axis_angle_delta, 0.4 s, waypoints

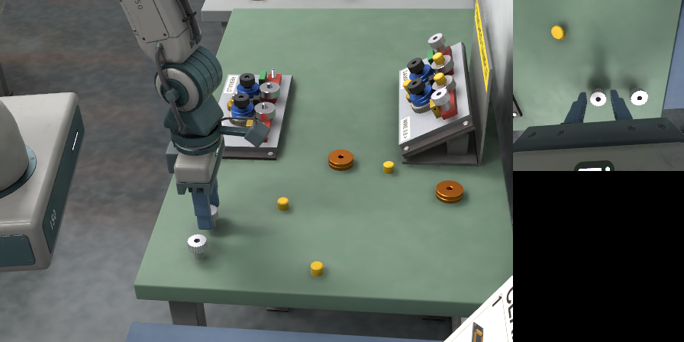R 396 -58 31, 1 1 -100, -16 -99 -1, 40. Base. Camera 502 -984 790, -3 80 -60, 100 -2 -7

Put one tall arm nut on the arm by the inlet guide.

position: 0.0 0.1 0.3; rotation: -0.33 0.81 0.48 0.5; gripper: 1.7
base: 0.0 0.0 0.0
